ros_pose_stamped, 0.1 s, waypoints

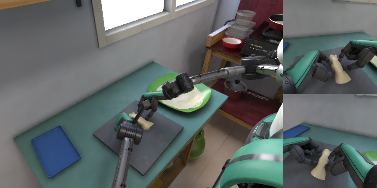R 503 7 40, -2 54 -84, 100 2 -1, 10, tips 15 29 124, 16 65 125, 7 43 73, -10 40 65, -21 39 58. L 503 59 31, 0 -61 -79, -100 -1 1, 10, tips 15 -30 124, 16 -66 125, 6 -44 69, -10 -41 61, -21 -40 55. Base. Camera 150 411 611, 51 -57 -65, -74 -67 0
right_pose: {position: {x: 0.5025, y: 0.0073, z: 0.0396}, orientation: {x: -0.674, y: -0.682, z: -0.195, w: 0.206}}
right_gripper: {position: 0.0102}
right_thumb: {thumb_x: 0.0154, thumb_y: 0.0288, thumb_z: 0.1244}
right_index: {index_x: 0.0156, index_y: 0.0648, index_z: 0.1253}
right_middle: {middle_x: 0.0067, middle_y: 0.0431, middle_z: 0.0730}
right_ring: {ring_x: -0.0096, ring_y: 0.0405, ring_z: 0.0652}
right_little: {little_x: -0.0215, little_y: 0.0389, little_z: 0.0585}
left_pose: {position: {x: 0.5025, y: 0.0587, z: 0.0308}, orientation: {x: 0.674, y: -0.663, z: 0.227, w: 0.233}}
left_gripper: {position: 0.0098}
left_thumb: {thumb_x: 0.0154, thumb_y: -0.0301, thumb_z: 0.1236}
left_index: {index_x: 0.0157, index_y: -0.0658, index_z: 0.1249}
left_middle: {middle_x: 0.0061, middle_y: -0.0440, middle_z: 0.0688}
left_ring: {ring_x: -0.0100, ring_y: -0.0408, ring_z: 0.0612}
left_little: {little_x: -0.0214, little_y: -0.0400, little_z: 0.0554}
base: {forward: 0.0000, left: 0.0000, turn_left: 0.000}

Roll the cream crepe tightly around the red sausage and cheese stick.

right_pose: {position: {x: 0.5026, y: 0.0071, z: 0.0401}, orientation: {x: -0.674, y: -0.682, z: -0.195, w: 0.206}}
right_gripper: {position: 0.0114}
right_thumb: {thumb_x: 0.0151, thumb_y: 0.0285, thumb_z: 0.1244}
right_index: {index_x: 0.0155, index_y: 0.0650, index_z: 0.1254}
right_middle: {middle_x: 0.0066, middle_y: 0.0434, middle_z: 0.0722}
right_ring: {ring_x: -0.0096, ring_y: 0.0405, ring_z: 0.0644}
right_little: {little_x: -0.0212, little_y: 0.0389, little_z: 0.0578}
left_pose: {position: {x: 0.5023, y: 0.0584, z: 0.0310}, orientation: {x: 0.674, y: -0.663, z: 0.225, w: 0.235}}
left_gripper: {position: 0.0121}
left_thumb: {thumb_x: 0.0154, thumb_y: -0.0281, thumb_z: 0.1241}
left_index: {index_x: 0.0157, index_y: -0.0677, index_z: 0.1249}
left_middle: {middle_x: 0.0061, middle_y: -0.0431, middle_z: 0.0711}
left_ring: {ring_x: -0.0100, ring_y: -0.0408, ring_z: 0.0638}
left_little: {little_x: -0.0213, little_y: -0.0394, little_z: 0.0568}
base: {forward: 0.0005, left: 0.0000, turn_left: 0.000}
